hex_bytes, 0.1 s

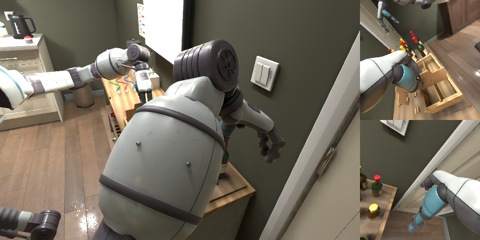R 158 328 363, 0 100 0, 99 0 17, 119, tips 21 -13 152, 30 130 154, 6 130 155. L -150 470 835, 2 100 -6, -43 7 90, 0, tips 21 -48 153, 30 -67 154, 5 -69 154. Base. Camera 1397, 2 54 84, 100 -4 0

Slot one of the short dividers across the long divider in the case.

8008008008008008000008008008008008008008008008008067FE818800800800FFF800800800800800800800800800800800800
